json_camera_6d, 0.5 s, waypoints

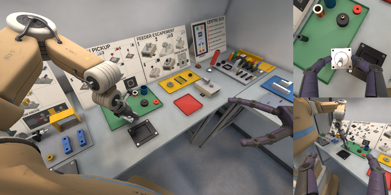R 260 59 338, -93 0 36, 27 -67 69, 126, tips 0 -74 146, 0 74 147. L -82 88 587, 17 38 91, 88 35 -31, 49, tips 0 31 146, 0 -34 146. Base. Camera 550, 0 -68 -74
{"right": {"position": [0.260, 0.059, 0.338], "rotation": [-0.238, -0.739, -0.631, 0.267, -0.674, 0.689], "gripper": 0.126, "thumb": [0.000, -0.074, 0.146], "index": [0.000, 0.074, 0.147]}, "left": {"position": [-0.082, 0.088, 0.587], "rotation": [0.433, -0.858, 0.276, 0.885, 0.346, -0.312], "gripper": 0.049, "thumb": [0.000, 0.031, 0.146], "index": [0.000, -0.034, 0.146]}, "base": [0.000, 0.000, 0.000]}

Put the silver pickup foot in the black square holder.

{"right": {"position": [0.260, 0.059, 0.338], "rotation": [-0.238, -0.739, -0.630, 0.267, -0.674, 0.689], "gripper": 0.126, "thumb": [0.000, -0.074, 0.146], "index": [0.000, 0.074, 0.147]}, "left": {"position": [-0.026, 0.144, 0.558], "rotation": [0.771, -0.632, 0.077, 0.556, 0.609, -0.566], "gripper": 0.035, "thumb": [0.000, 0.004, 0.137], "index": [0.000, 0.005, 0.132]}, "base": [0.000, 0.000, -0.001]}
